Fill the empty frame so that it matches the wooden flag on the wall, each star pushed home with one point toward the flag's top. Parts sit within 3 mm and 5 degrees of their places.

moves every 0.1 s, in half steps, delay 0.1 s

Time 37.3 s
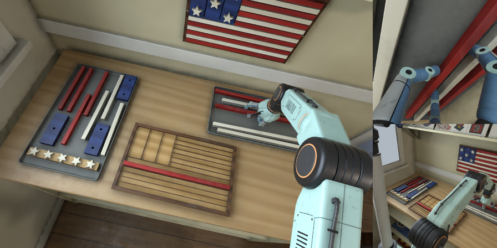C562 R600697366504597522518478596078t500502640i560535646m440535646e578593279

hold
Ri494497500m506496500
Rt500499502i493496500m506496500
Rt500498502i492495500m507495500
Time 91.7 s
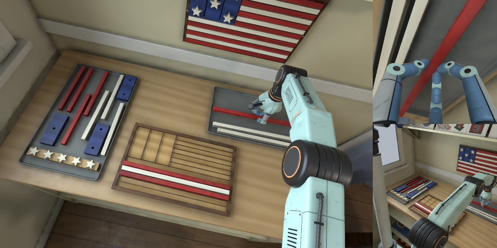C562 R597689363500600501518499598010t500481646i507508642m494508642e577602282

R479474481
R462472467t500514494i493492495m507492494
R449476454
R440484445
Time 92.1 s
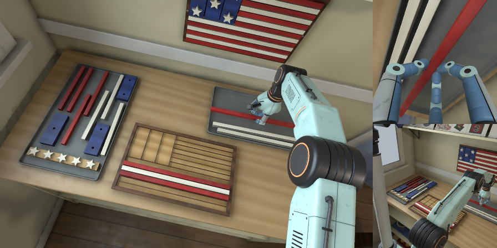C562 R592684359500600501518499598010t500481646i507508642m494508642e574591279

R435494442496500502500
R435500439
R434502441496502502500t500512494i494493495m506492495
R434500441496502502500
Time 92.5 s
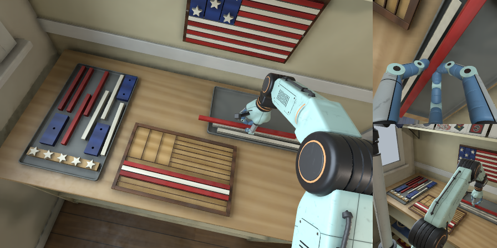C562 R578683347500600500518500598010t500481646i507508642m494508642e567574274

R432498440i495493496m505493496
R431498442498500503500
R434500444495502504500i494493495m506492495
R434500444
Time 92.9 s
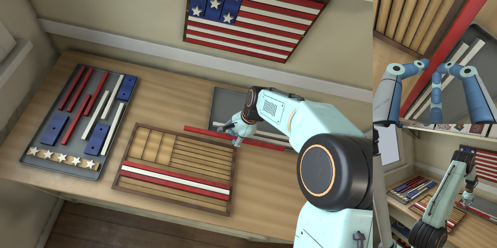C562 R561683332498600498519502598010t500481646i507508642m494508642e558562267

R432500443
R434500441498500503500
R435500439495500504500
R436500440
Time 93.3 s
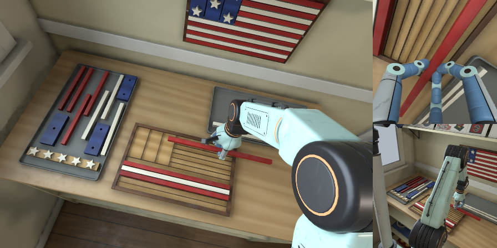C562 R546683319497600496520504598010t500481646i506508642m494508642e551556261

R434500441496502502500
R432500440
R431500442498500503500
R432500443498500503500
